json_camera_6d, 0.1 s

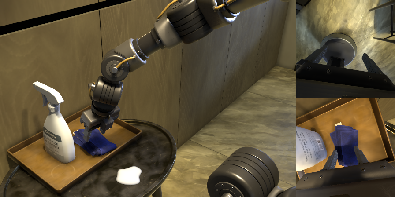R -171 113 1055, -29 64 71, 73 -34 60, 52. L 126 292 536, 0 87 49, -11 -49 87, 110. Camera 1244, 0 -87 -49
{"right": {"position": [-0.171, 0.113, 1.055], "rotation": [-0.622, -0.690, 0.369, 0.727, -0.335, 0.599], "gripper": 0.052}, "left": {"position": [0.126, 0.292, 0.536], "rotation": [-0.994, 0.052, -0.092, -0.106, -0.486, 0.868], "gripper": 0.110}}

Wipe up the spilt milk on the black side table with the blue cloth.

{"right": {"position": [-0.171, 0.127, 1.062], "rotation": [-0.623, -0.690, 0.369, 0.727, -0.336, 0.599], "gripper": 0.052}, "left": {"position": [0.126, 0.307, 0.544], "rotation": [-0.994, 0.052, -0.092, -0.106, -0.486, 0.868], "gripper": 0.110}}
